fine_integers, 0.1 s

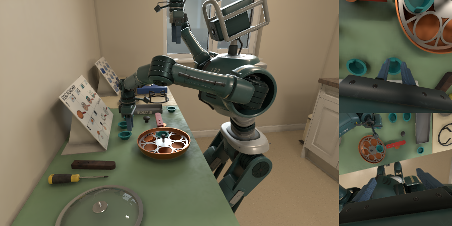R 247 -148 459, 0 0 -100, 0 -100 0, 110. L 484 -61 66, 0 0 -100, 17 99 0, 30. Base. Camera 420 859 514, -13 -91 -38, -99 14 0
24728,-14802,45942,31415,-2,2,11000,48378,-6123,6620,-2683,-31299,52,2971,0,0,0

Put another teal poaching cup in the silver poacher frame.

24739,-14854,45917,31418,-1,1,11000,48347,-6757,6073,42,-31423,47,2971,-20,-1,0
